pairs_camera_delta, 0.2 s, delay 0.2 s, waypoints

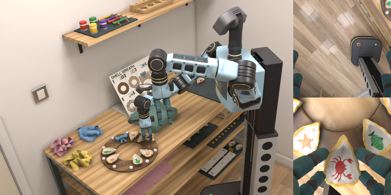R 1 213 1834, 11 84 53, -12 -52 85, 33, tips 19 -25 130, 19 24 130, -19 31 131, -19 -32 131. L 62 56 1265, 11 84 53, -9 -52 85, 112, tips 19 66 131, 19 -66 131, -19 -66 131, -19 66 131. Base. Camera 1242, -10 -84 -53

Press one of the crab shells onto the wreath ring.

R: position x=+3 y=+29 z=+13 grip=-15 thumb thumb_x=+0 thumb_y=+2 thumb_z=+0 index index_x=+0 index_y=-3 index_z=-1 middle middle_x=+0 middle_y=-9 middle_z=-1 ring ring_x=+0 ring_y=+11 ring_z=-2 | L: position x=+0 y=-1 z=+0 rotation rx=-0.1 ry=+0.0 rz=+0.1 | base forward=+0 left=+0 turn_left=+0.0
